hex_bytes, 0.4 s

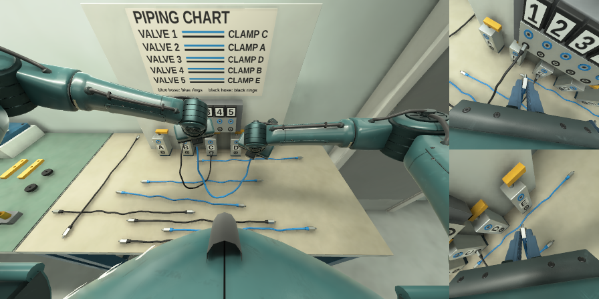R 121 428 418, 19 82 54, 87 12 -48, 11. L -108 359 412, -18 82 55, 95 0 32, 11. Base. Head 0 45. Camera 567, 0 71 71, 100 0 0

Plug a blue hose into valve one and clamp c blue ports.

6163B4748A22792590FFF96D6CB73E6CE80B9C4FFC800800800800800
